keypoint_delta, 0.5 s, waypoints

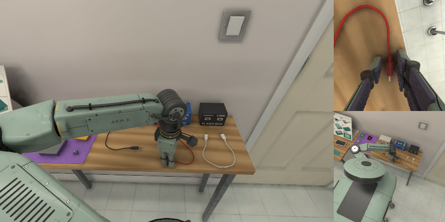R 10 497 306, 0 100 0, -31 0 -95, 25. Base. Head 0 41. Camera 516, 0 66 75, 100 0 0

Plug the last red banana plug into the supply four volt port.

R500500500492500476508500524 B500500500 E500500
